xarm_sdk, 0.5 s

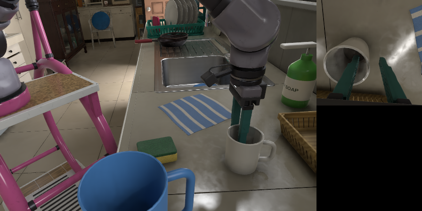R 803 274 962, 1 0 -100, -71 71 0, 42. Camera 976 -155 1291, -63 60 -49, 72 70 -6
arm.set_servo_cartesian([802.8, 273.6, 962.2, -179.8, 0.3, -134.8])
arm.set_gripper_position(441)

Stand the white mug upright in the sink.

arm.set_servo_cartesian([803.5, 273.6, 962.4, -179.8, 0.3, -134.8])
arm.set_gripper_position(0)
